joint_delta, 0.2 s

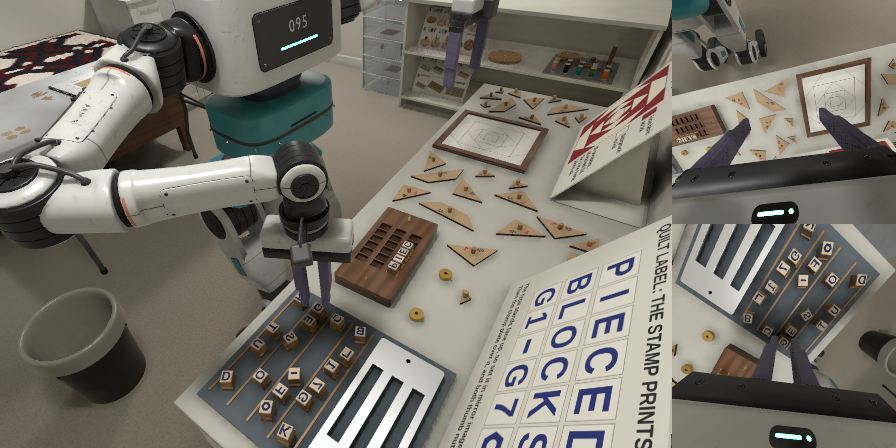R joints 72 61 -81 117 -100 88 113, 398 -270 859, 0 0 -100, -85 -53 0, 24. L joints 106 77 -84 123 -74 107 -132, 339 340 1037, 0 0 -100, 0 100 0, 128. Torso joints 354. Base. Camera 691 -540 1387, -49 56 -67, 77 63 -4

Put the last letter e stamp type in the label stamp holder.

R492515507501499498575500 B500500500
